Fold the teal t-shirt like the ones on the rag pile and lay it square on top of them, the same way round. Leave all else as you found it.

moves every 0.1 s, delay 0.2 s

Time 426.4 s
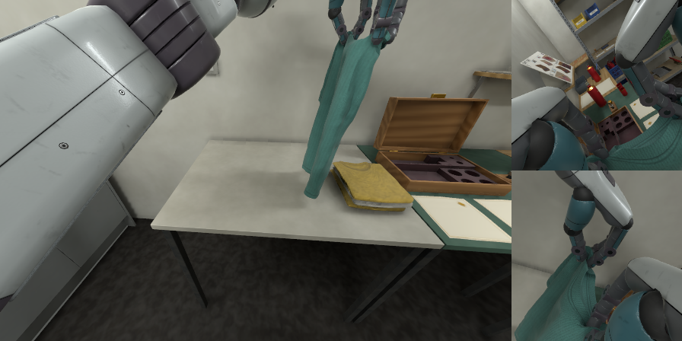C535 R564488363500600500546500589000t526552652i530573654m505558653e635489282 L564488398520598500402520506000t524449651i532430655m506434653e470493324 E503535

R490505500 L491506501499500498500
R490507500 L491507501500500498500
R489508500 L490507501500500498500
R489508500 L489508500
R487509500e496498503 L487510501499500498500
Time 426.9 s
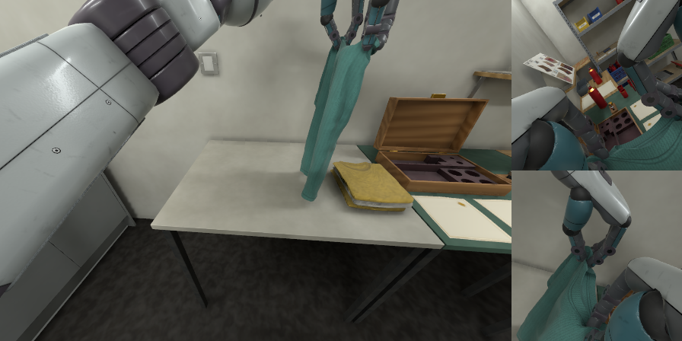C535 R559490363500600500547500588000t526552652i530573654m505558653e634490284 L560491399523597499403523506000t524449651i532430655m506434653e461496327 E503535

R486509500e495500505 L487510501
R485510500e495500505 L486511501499500498500
R485511501 L486511500
R485512501 L484513501500499498500
R483514500 L483512501500499498500
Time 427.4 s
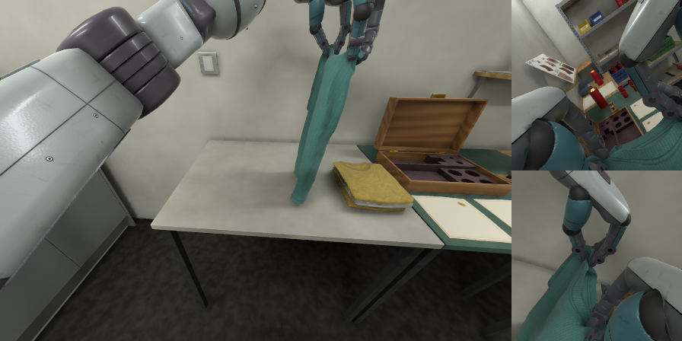C535 R554495363500600500547500588000t526552652i530573654m505558653e631490287 L554495399526597499404526506000t524449651i532430655m506434653e451502330 E503535

R482515500 L481515502499499498500
R481516501 L480515501
R480517501 L479518501499500499500
R478519501 L478519501500499498500
R476521501e489503511 L476522501
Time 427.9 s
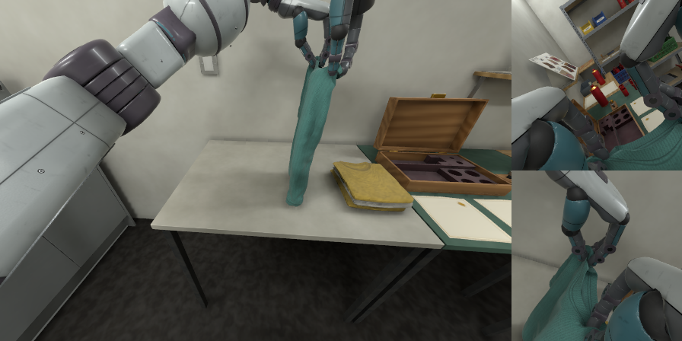C535 R544502363500600500547500588000t526552652i530573654m505558653e628492291 L545503399529596498404529504000t524449651i532430655m506434653e439511332 E503535

R475523501e488503511 L474523501499499498500
R474523500e487500510 L473524501
R473525501e488493506 L473525502
R473525501e486492507 L473525502500500499500
R473525501e485500511 L473526501499500498500
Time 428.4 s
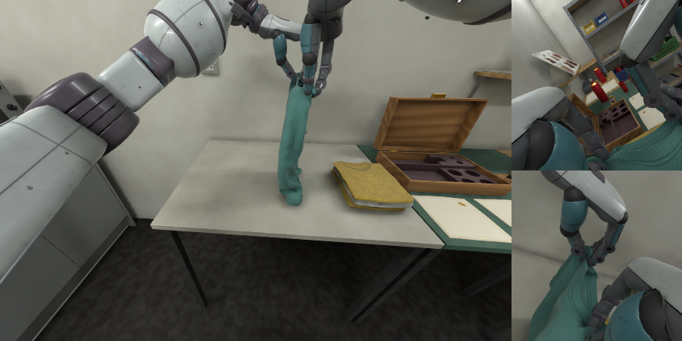C535 R532513364500600500547500588000t526552652i530573654m505558653e622493297 L533514400531595498405531502000t524449651i532430655m506434653e425522332 E503535

R473526501e484506514 L472526501
R473527501 L472527502499499499500
R474526501 L473526502
R474525501 L474526501500500499500
R475523501 L476524501
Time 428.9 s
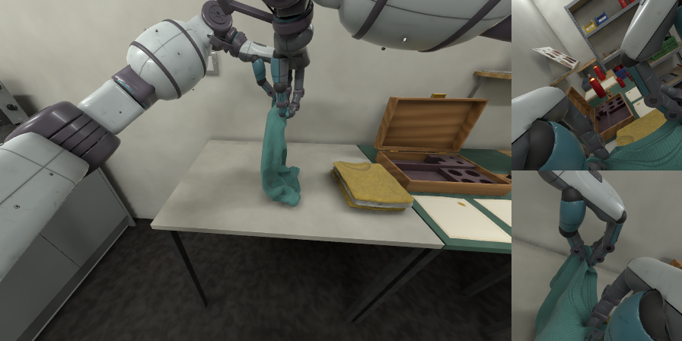C535 R518526365500600500547500588000t526552652i530573654m505558653e613493303 L519527401533594498406533501000t524449651i532430655m506434653e411533329 E503535

R476523501e483506512 L476523501500500499500
R477523501e484506511 L477522501
R479521501e484505510 L477522501
R478522500e482499508 L478522501499500499500
R479521500e483490504 L479522501
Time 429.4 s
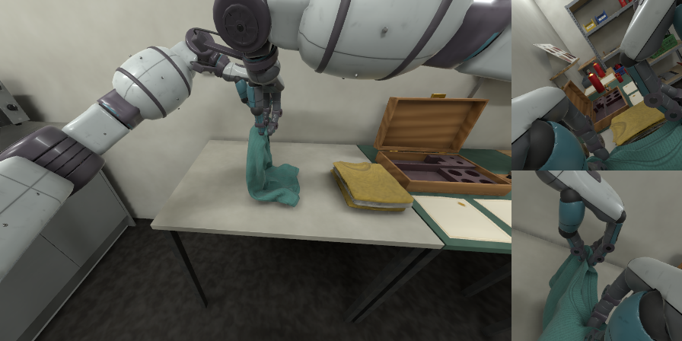C535 R506539365500600500547500588000t526552652i530573654m505558653e604497310 L506540401535594499406535501000t524449651i532430655m506434653e401542325 E503535

R479521500e484494505 L479521501
R480519501e482502508 L479520501
R480521501e482508510 L480520501
R481520501 L481520501500500499500
R481519501 L481519501
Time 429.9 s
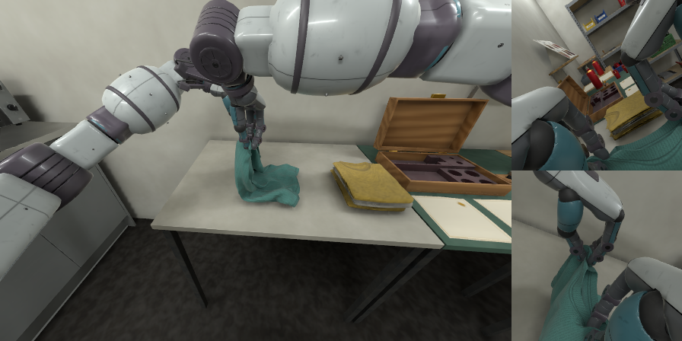C535 R496548366500600500547500588000t526552652i530573654m505558653e595496314 L497549402536593498407536501000t524449651i532430655m506434653e394549321 E503535

R482518500 L482519501e489509492
R483518500 L483518501e490506493
R484517500 L483517501e490506493
R484517501 L484517501e492509493
R485516501 L484517501500500499500e492508494
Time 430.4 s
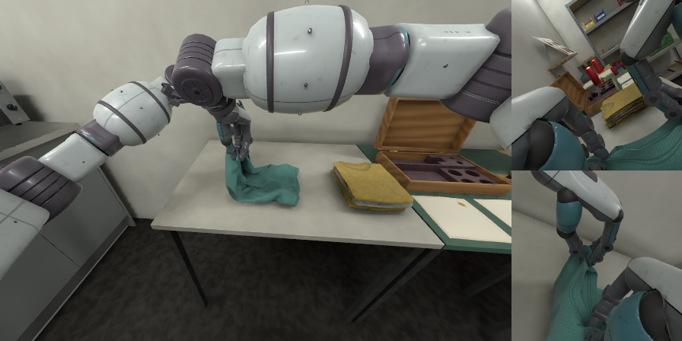C535 R486559366500600500547500588000t526552652i530573654m505558653e586500318 L486560402537593498407537501000t524449651i532430655m506434653e388554317 E503535

R485515501 L486516501
R487515500 L486515501
R487514500 L487514500
R488514500 L488513500
R489512501e489503503 L489512501
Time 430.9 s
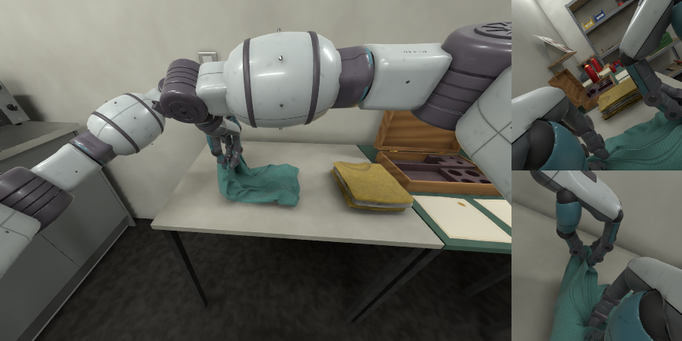C535 R478567367500600500547500588000t526552652i530573654m505558653e579504321 L479568403538593498407538501000t524449651i532430655m506434653e384558314 E503535

R490511500 L490511501
R494506500 L494507500
R497503500
R500500500
hold
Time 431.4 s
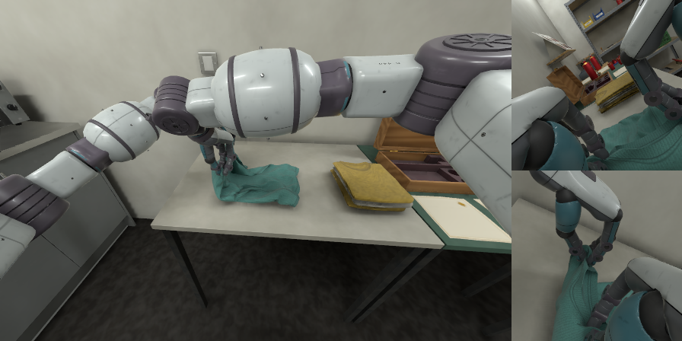C535 R473573367500600500547500588000t526552652i530573654m505558653e574507323 L473574403538593498407538501000t524449651i532430655m506434653e381561311 E503535

L500500500
hold
R499500500 L499500500
R494503500500498499500 L494503501500500499500
R489507500500497498500 L488507501500500498500
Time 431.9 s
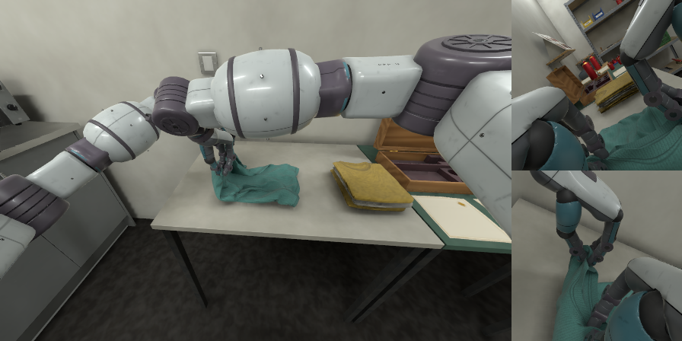C535 R473573367500600500547500588000t526552652i530573654m505558653e574507323 L473574403538593498407538501000t524449651i532430655m506434653e381561311 E503535

R484510500500497497500 L484511501500500497500
R482511501500498497500 L482512501500499497500
R482512501500498496500 L482513501499499497500e492506492
R482512501500498496500 L481512501499499496500e492506492
R482512501500497496500 L482512501499499496500e493508492
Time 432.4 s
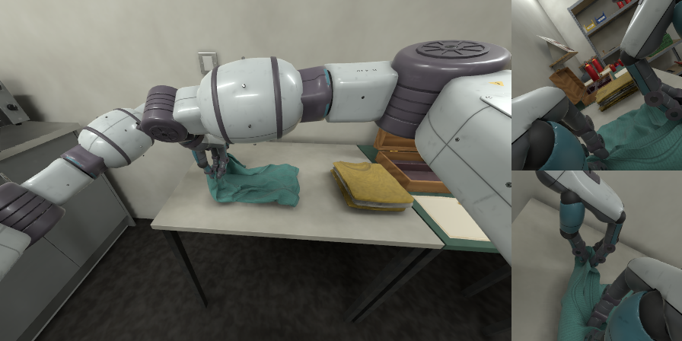C535 R466577367504600500543498590000t526552652i530573654m505558653e567508324 L467578403541591498409541500000t524449651i532430655m506434653e379564309 E503535

R482513501499497496500 L482514501499499496500e494510492
R483513500499497496500 L483513501500499495500e494509492
R484512500500497496500 L484514501499499495500
R485512500500497496500 L486512500499499495500
R486512501500497495500 L488512500499499496500
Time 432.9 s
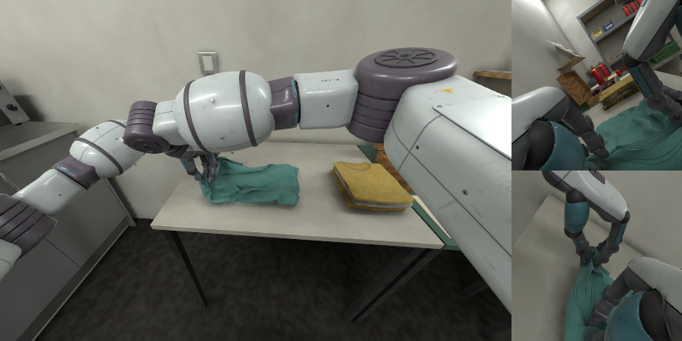C535 R459583367511599499539497592000t526552652i530573654m505558653e555511326 L459584403548588498412547498000t523449651i532430655m506434653e375568305 E503535

R488511501500497495500 L488512501499499496500
R489511500500497496500e484510501 L488512501499499496500
R490510500499497496500e486515502 L490511501500499495500
R491509501499497496500e488516502 L491509501500499496500e498507496
R492509501499498496500e490515501 L492510501499499496500
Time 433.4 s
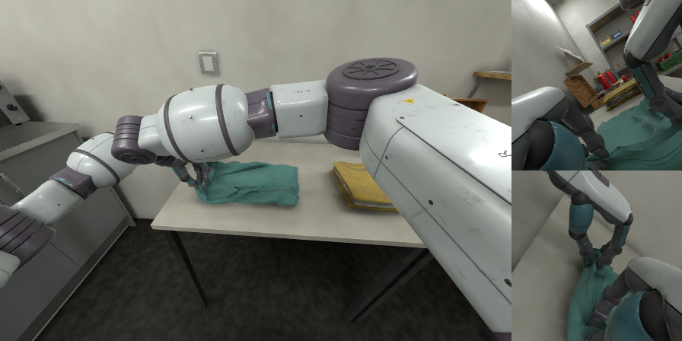C535 R452589368520598499534494594000t526552652i530573654m505558653e545514326 L452590404555583497417555496000t523449651i532430655m506434653e374573302 E503535

R493507500500498497500e489514501 L493506501499499496500
R495508499500498497500e493515501 L495509499499500497500
R495507500500498497500e493515501 L496507500500500497500
hold
R499503499
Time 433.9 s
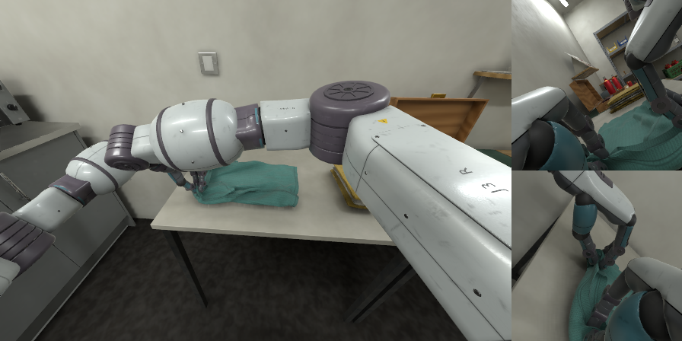C535 R449593368526597499530493595000t526552652i530573654m505558653e540522327 L449594404560580497420560494000t523449651i532430655m506434653e374576300 E503535

hold
hold
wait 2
Rt499524489i499483493m502495497 Lt501478491i497519492m500506497
Rt497508496i500493497m501506500 Lt500493497i497507496m500497499
Rt496488500i500505499m500521502 L500500500t498512501i498493499m500486500
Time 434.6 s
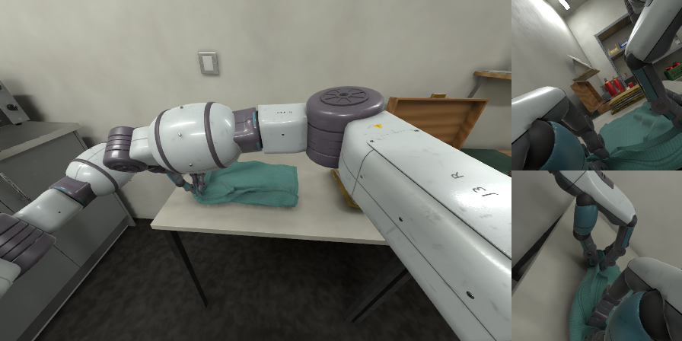C535 R448594368527596499529493595000t526552652i530573654m505558653e539524327 L449595404561579497421561494000t523449651i532430655m506434653e374577300 E503535

Rt495480501i500510500m500526502 Lt498520502i499487500m500482501
Rt495477502i500511501m500522501 Lt499522502i499485500m500483501
Rt498485501m500511500 Lt500514502i500490501m500492501
Rt499495501i500502501m500502500 Lt500504500i500497500m500498500
Rm500499500 Lt500499500
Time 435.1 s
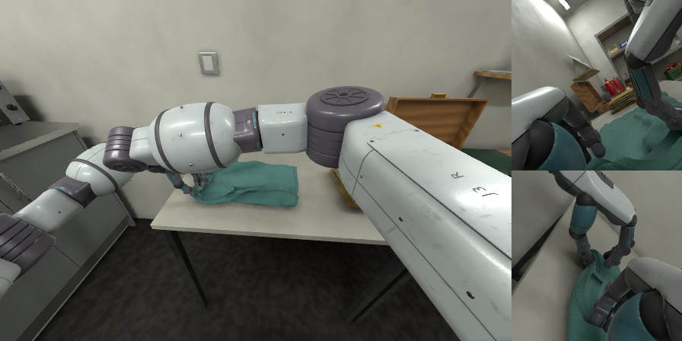C535 R448594368527596499529493595026t522536653i530582654m506583655e539524327 L448595404561579497421561494027t521465653i530418654m505417654e374577300 E503535

Rt500502500i500499500 Li500501500m500501500
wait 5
R498500500 L498500500
R495499500e496507500 L495499501499499500500
R492498501e494509500 L492498501499499501500
R490498501 L490497501
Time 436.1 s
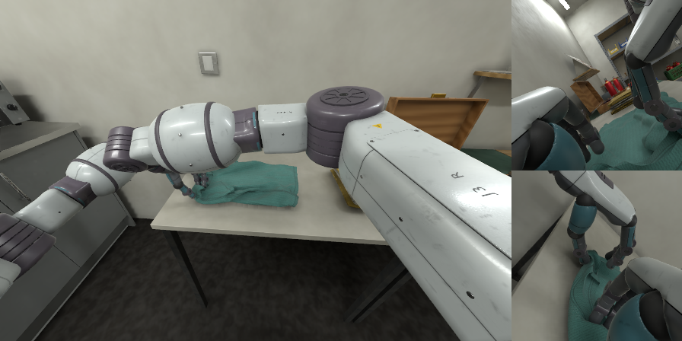C535 R448594368527596499529493595032t521532653i530584655m506585654e539524327 L448595404561579497421561494033t521468653i530415654m506415654e374577300 E503535

R490497500499499501500 L490497500500500502500
R489495500 L489495501500500503500
R490494500500499502500 L490494501500500504500
R490493499500499502500 L491492501500500504500
R491492500500499502500 L491491501500500504500
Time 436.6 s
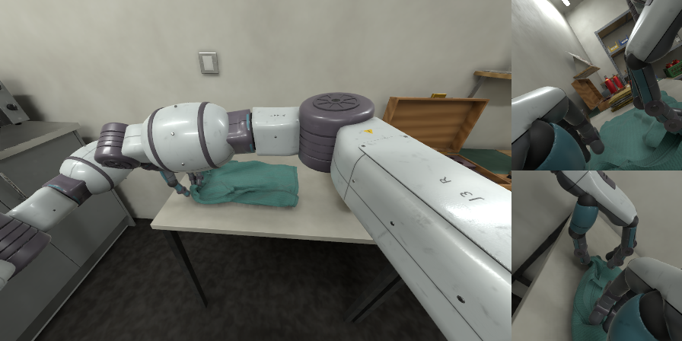C535 R443592368526596498529494596032t521532653i530584655m506585654e535526327 L444593404559580497420559493033t521468653i530416654m506415654e372575300 E503535

R492491500500498503500 L492490501500500505500
R493490500500498503500 L493489501500499506500
R494488499500498504500 L495487501500499507500
R494486499500497504500 L495486501500499508500
R495485499500497504500e507492500 L496485501500499509500e496481503
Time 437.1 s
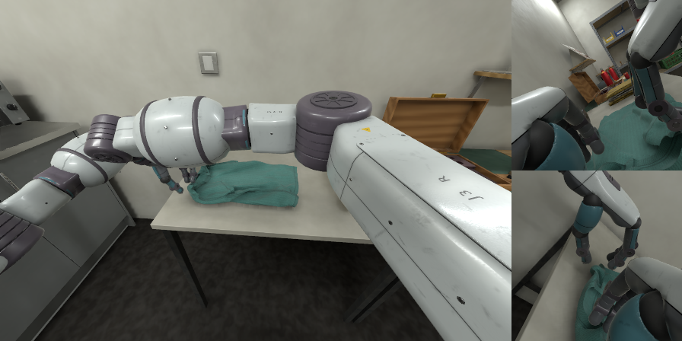C535 R438588368523597499526495596032t521532653i530584655m506585654e534525326 L439589405553585497415552493033t521468653i530416654m506415654e371570300 E503535

R496485499499497505500e508492500 L497484502500499509500e497480503
R496485498499496505500 L498484502500499509500
R498486498500496505500 L498485501500499509500
R499487499500497504500 L499486501500499509500
R499490500500498503500 L499489501500499507500
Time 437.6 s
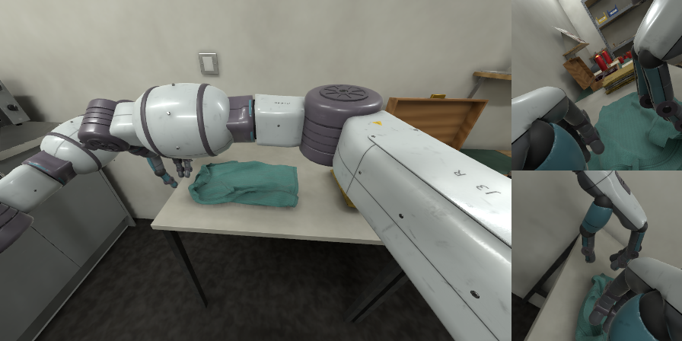C535 R436581367515599499521498598032t521532653i530584655m506585654e537522327 L436582406540592498408539491033t521468653i530416654m506416654e369562302 E503535

R499495499
hold
hold
R500500501
hold
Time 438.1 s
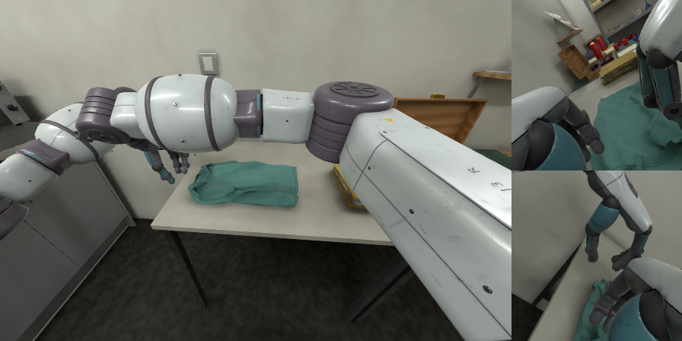C535 R435577367511599500518498598032t521532653i530584655m506585654e540521327 L436578406531595499405530490033t521468653i530416654m506416654e369558303 E503535

hold
R508499499500499501500 L501499498500501501500
R517498498500499502500 L502499497500501502500
R525498498e529499502 L503498496501502503500
R527498497501499502500e531496501 L503498495501502504500
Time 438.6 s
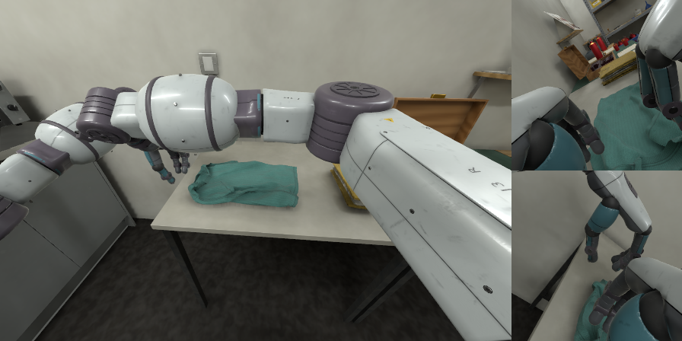C535 R436577367511599500518498598032t521532653i530584655m506585654e541522327 L436578406530595498405530490033t521468653i530416654m506416654e370558303 E503535

R528498497 L502498493500502504500
R530498497501499502500 L502498492500502504500
R532499497500499502500 L502498492501502504500
R533499498500499502500 L503498492501502504500
R534498497501499502500e539500496 L503498491500502504500
